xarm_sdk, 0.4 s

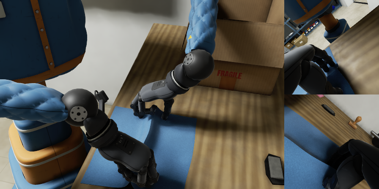R 547 112 18, 0 0 -100, 75 66 0, 27, tips 17 25 124, 25 68 125, 6 68 124, -13 40 67. L 393 261 17, 0 -1 -100, 71 71 -1, 51, tips 17 -14 124, 27 -84 125, 6 -80 124, -13 -40 66. Camera 878 -73 560, -66 41 -63, 52 85 0
right.set_servo_cartesian([547.0, 112.1, 17.5, 179.9, 0.2, 131.3])
right.set_gripper_position(240)
right.move_thumb(16.9, 24.7, 123.6)
right.move_index(25.5, 68.2, 124.7)
right.move_middle(5.6, 68.3, 124.5)
right.move_ring(-13.1, 40.4, 66.9)
left.set_servo_cartesian([392.6, 261.1, 16.9, -179.5, 0.1, 135.0])
left.set_gripper_position(456)
left.move_thumb(16.9, -14.0, 123.6)
left.move_index(26.9, -83.7, 124.6)
left.move_middle(5.6, -80.2, 124.5)
left.move_ring(-13.1, -40.3, 66.4)

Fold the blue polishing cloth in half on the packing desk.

right.set_servo_cartesian([546.7, 112.1, 16.9, 179.7, 0.3, 131.4])
right.set_gripper_position(250)
right.move_thumb(16.7, 23.6, 123.7)
right.move_index(25.4, 68.5, 125.1)
right.move_middle(5.6, 68.3, 124.4)
right.move_ring(-13.2, 40.4, 67.0)
left.set_servo_cartesian([392.6, 261.2, 15.3, -179.6, 0.1, 135.0])
left.set_gripper_position(529)
left.move_thumb(17.0, -8.1, 123.8)
left.move_index(26.7, -83.0, 124.8)
left.move_middle(5.6, -84.6, 124.7)
left.move_ring(-13.2, -40.4, 66.6)
